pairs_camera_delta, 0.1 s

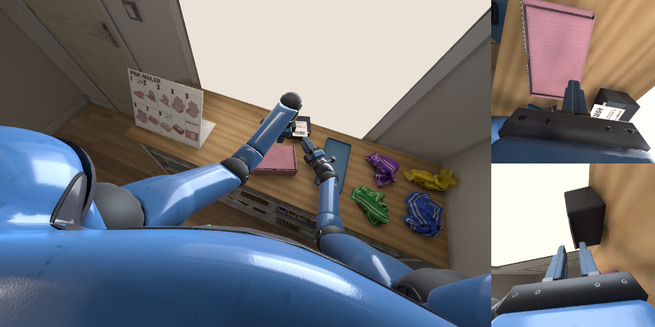R 296 -110 898, -33 -81 48, 0 51 86, 26. L 159 -107 824, 0 47 88, 6 -88 47, 0. Camera 820, 0 -47 -88

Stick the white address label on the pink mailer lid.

R: position x=-3 y=-7 z=+4 rotation rx=-0.1 ry=+0.0 rz=+0.0 grip=+4 | L: position x=+0 y=+0 z=+0
